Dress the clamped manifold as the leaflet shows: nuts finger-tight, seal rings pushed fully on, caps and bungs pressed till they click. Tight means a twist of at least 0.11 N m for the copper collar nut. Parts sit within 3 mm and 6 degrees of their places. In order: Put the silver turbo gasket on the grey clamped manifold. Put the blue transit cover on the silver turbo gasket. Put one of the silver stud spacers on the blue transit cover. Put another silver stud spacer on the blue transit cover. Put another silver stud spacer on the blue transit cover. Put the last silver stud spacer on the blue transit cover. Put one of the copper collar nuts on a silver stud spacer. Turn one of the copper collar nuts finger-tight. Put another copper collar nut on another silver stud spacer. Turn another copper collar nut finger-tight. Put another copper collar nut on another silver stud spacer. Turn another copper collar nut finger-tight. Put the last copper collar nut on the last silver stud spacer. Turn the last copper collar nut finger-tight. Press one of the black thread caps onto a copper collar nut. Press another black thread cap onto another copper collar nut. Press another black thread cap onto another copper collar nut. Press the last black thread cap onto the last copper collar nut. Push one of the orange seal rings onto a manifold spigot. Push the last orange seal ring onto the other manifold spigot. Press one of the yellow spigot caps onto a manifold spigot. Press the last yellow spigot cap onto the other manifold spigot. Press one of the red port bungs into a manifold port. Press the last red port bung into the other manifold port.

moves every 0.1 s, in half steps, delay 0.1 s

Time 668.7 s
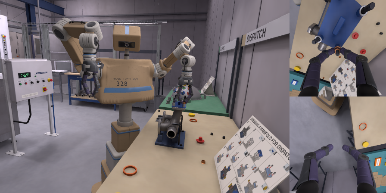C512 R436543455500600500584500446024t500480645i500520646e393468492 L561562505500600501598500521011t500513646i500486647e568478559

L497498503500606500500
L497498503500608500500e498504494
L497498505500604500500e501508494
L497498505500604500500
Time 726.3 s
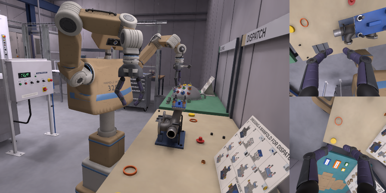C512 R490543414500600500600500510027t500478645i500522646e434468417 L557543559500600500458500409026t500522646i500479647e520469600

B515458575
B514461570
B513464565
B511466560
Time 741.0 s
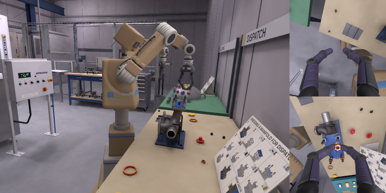C512 R568546530500600500587500450013t500485646i500514646e525469490 L540543650500600500516500401026t500522646i500479647e485468663

R498530501
R498528501499500498500
R497524500
R496518498
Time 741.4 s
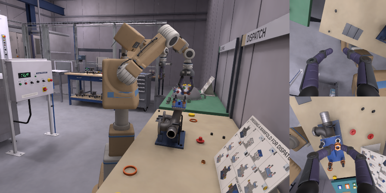C512 R568552531500600500587500450013t500485646i500514646e528471490 L540543649500600500516500401026t500522646i500479647e485469663

R497516497
R497514497
R497516497
R496516498
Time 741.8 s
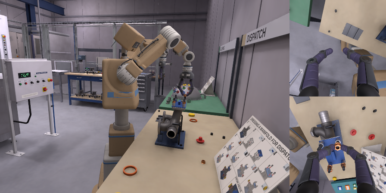C512 R568556531500600500587499450013t500485646i500514646e529473489 L540543650500600500516500401026t500522646i500479647e485468663

R496516498
R499512498
R499508498
hold
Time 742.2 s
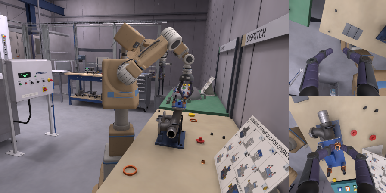C512 R568559531500600500587500450013t500485646i500514647e531475489 L540543649500600500516500401026t500522646i500479647e485468663

hold
hold
R497498497500548500500t500509496i500487495
R497498497500596500500t500513494i500481492
R497500497500614500500
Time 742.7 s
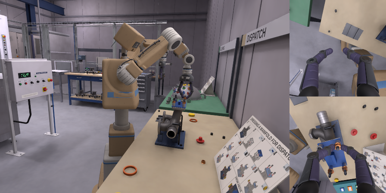C512 R568560531500600500579499439012t500485646i500514647e532476488 L540543650500600500516500401026t500522646i500479647e485468663

R497498497500616500500
R497498497500616500500i500481492e507510499
R495498497500614500500e501502502
R495498497500614500500e501502502
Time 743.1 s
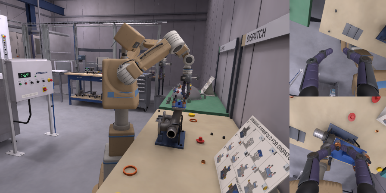C512 R568560531500600500504500400011t500486646i500514646e534479487 L540543650500600500516500401026t500522646i500479647e485468663

R496498498500614500500e503502503
R496498498500616500500e503504503
R495498497500616500500e501502504
R496498498500616500500e499500506
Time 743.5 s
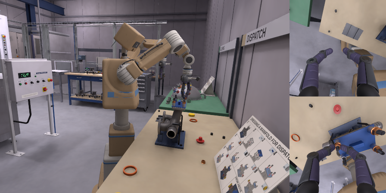C512 R568560530500600500428500431011t500486646i500514646e535479487 L540543649500600500516500401026t500522646i500479647e485468663

R496498498500616500500e502502506
R496498498500614500500e501502504
R496498498500614500500
R496498498500616500500e502502506
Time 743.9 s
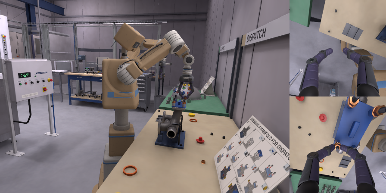C512 R568560530500600500401500511011t500485646i500513646e534479486 L540543649500600500516500401026t500522646i500479647e485469663

R496498498500616500500e499498506
R496498498500614500500e501500507
R496498498500616500500e502502506
R497498500500616500500e504504505
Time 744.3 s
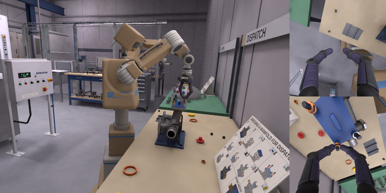C512 R568560530500600500444500583011t500485646i500513646e534479487 L540543650500600500516500401026t500522646i500479647e485469663

R497498500500614500500e502502506
R496498498500614500500e503504503
R496498498500616500500e501502504
R497498500500616500500e501502504
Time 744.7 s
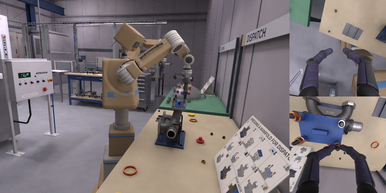C512 R568560531500600500526500597011t500485646i500513646e535479487 L540543649500600500516500401026t500522646i500479647e485468663

R496498498500616500500e503504503
R496498498500618500500
R497498497500606500500t500510496i500486494e507510502
R497498497500566500500t500503499i500495498
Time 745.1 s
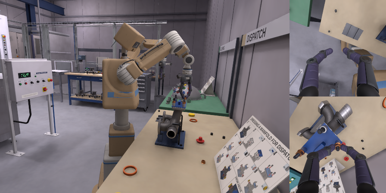C512 R568560531500600500591500542011t500486645i500514646e535480487 L540543649500600500516500401026t500522646i500479647e485468663

R496498498502526499500t500499500i500501500
Rt500496500i500503500
R499498498500500500500t500495500i500504500
Rt500494500i500505499
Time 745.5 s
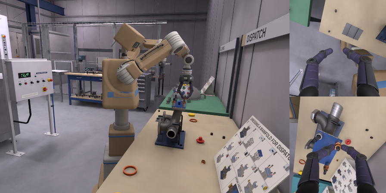C512 R568560531500600500599500514015t500484646i500516647e535480486 L540543650500600500516500401026t500522646i500479647e485468663

Rt500497500i500504500
R496498498i500502500
hold
hold
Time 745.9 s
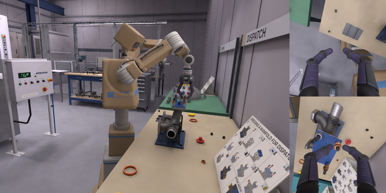C512 R568560531500600500599500514025t500479646i500520646e535480487 L540543650500600500516500401026t500522646i500479647e485468663

hold
R497498497500452500500
R497498497500402500500e489486509
R496498498500384500500
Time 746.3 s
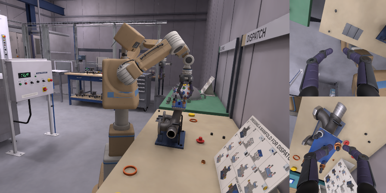C512 R568560531500600500593500537025t500479646i500520647e535480487 L540543649500600500516500401026t500522646i500479647e485468663

R496498498500384500500
R497498497500386500500e488484510
R497498497500382500500
R497496497500384500500
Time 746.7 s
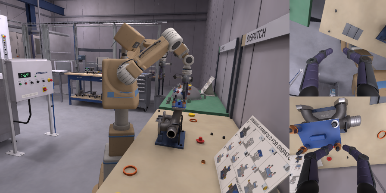C512 R568560531500600500531500595025t500479646i500520647e532476488 L540543650500600500516500401026t500522646i500479647e485468663

R497498497501384502500e500502503
R497498497501384502500
R499498498502386499500e503504503
R497496500502382499500e504504502
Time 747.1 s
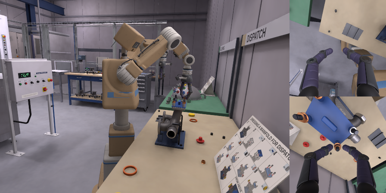C512 R568560530499600500447500585025t500479646i500520647e531474489 L540543650500600500516500401026t500522646i500479647e485469663

R496498498500386500500
R497498497500384500500e504502505
R497498497500386500500e507508502
R497498497500386500500
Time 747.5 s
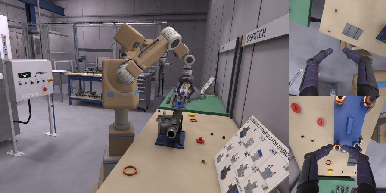C512 R568560530499600500401499514025t500479646i500520647e531474489 L540543650500600500516500401026t500522646i500479647e485468663

R497498497502384499500e501502504
R497496497502384499500e504504502
R497498497500386500500e504504505
R499498498500382500500e504504505
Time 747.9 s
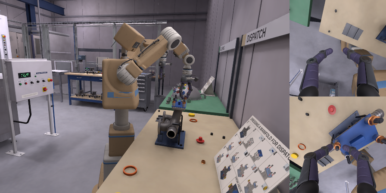C512 R568560530499600500425500434025t500479646i500520647e531475488 L540543649500600500516500401026t500522646i500479647e485469663

R497498500502382499500
R497498500502384499500e500500503
R497498497500386500500e505506503
R497498497500384500500e505506503
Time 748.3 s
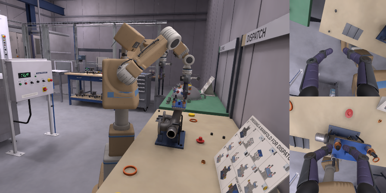C512 R568560531500600500503500400025t500479646i500520647e530474489 L540543650500600500516500401026t500522646i500479647e485468663

R499498498500390500500t500504500i500495500
R499498498500430500500e501502504
Rt500504500i500495500
Rt500504500i500495500
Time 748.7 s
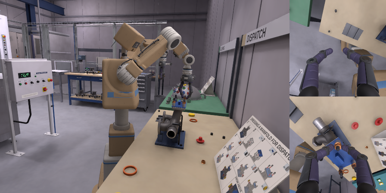C512 R568560531500600500561500421018t500482646i500517647e530474489 L540543650500600500516500401026t500522646i500479647e485468663

R496498498502500499500t500504500i500495500
Rt500499500i500499500
R497496497500500500500t500504499i500492497
Rt500509496i500485493
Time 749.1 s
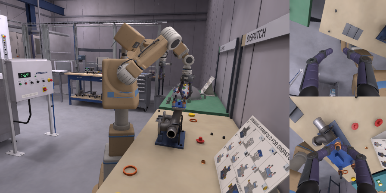C512 R568560530500600500562500421015t500484646i500516647e531474488 L540543649500600500516500401026t500522646i500479647e485468663

Rt500513495i500480491
Ri500482492
Rt500513495i500481492
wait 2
Rt500512495
R496498498500508500500
R496498498500548500500
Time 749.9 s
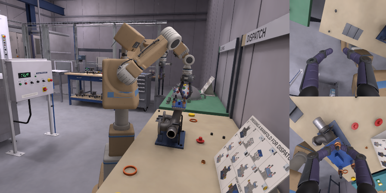C512 R568560530500600500562500421011t500486646i500514646e531474489 L540543650500600500516500401026t500522646i500479647e485468663

R496498498500592500500
R496498498500612500500
R496498498500616500500
R496498498500618500500
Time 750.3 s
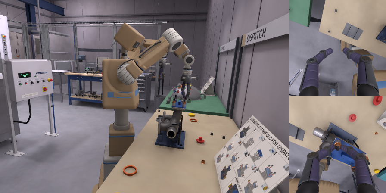C512 R568560530500600500510500401011t500486646i500514646e533477487 L540543649500600500516500401026t500522646i500479647e485468663

R496498498500618500500e507508505
R496498498500616500500
R496498498500614500500e501502507
R496498498500614500500e499500508
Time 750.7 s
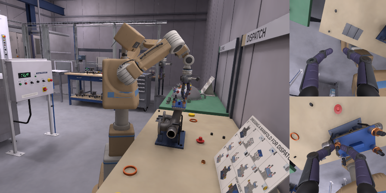C512 R568560531500600500430500429011t500485646i500513646e535479486 L540543650500600500516500401026t500522646i500479647e485468663

R496498498500614500500e502502506
R496498498500616500500e502502506
R496498498500616500500
R496498498500618500500e502502506
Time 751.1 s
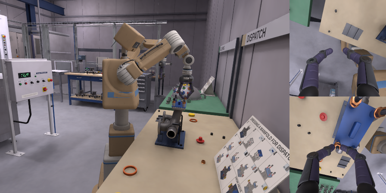C512 R568560531500600500400500506011t500485646i500513646e534479487 L540543649500600500516500401026t500522646i500479647e485469663

R496498498500616500500e501498507
R496498498500618500500e501500507
R497498497501618502500e501502504
R497498497501614502500
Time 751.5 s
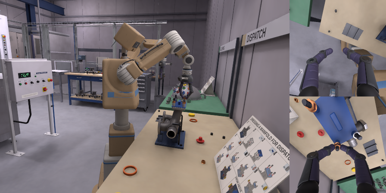C512 R568560531500600500442500581011t500485646i500513646e535479487 L540543650500600500516500401026t500522646i500479647e485468663

R496498498500616500500e501502504
R496498498500614500500
R496498498500616500500e501500504
R496498498500616500500e499498506
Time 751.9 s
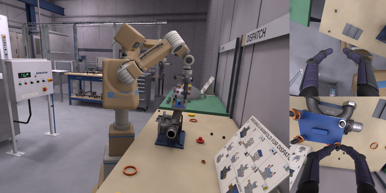C512 R568560531500600500523500597011t500485646i500513646e535480487 L540543649500600500516500401026t500522646i500479647e485469663

R496498498500614500500e501502504
R496498498500616500500
R496498498500608500500t500510496i500486495e503504503
R496498498500568500500t500503499i500495499
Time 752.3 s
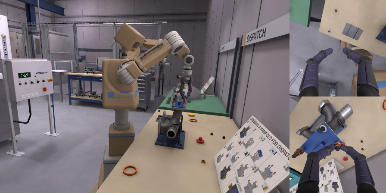C512 R568560530500600500589500545011t500485646i500513647e535480487 L540543649500600500516500401026t500522646i500479647e485469663

Rt500499500i500501500
Rt500496500i500503499
Rt500494500i500504499
Rt500494500i500505499
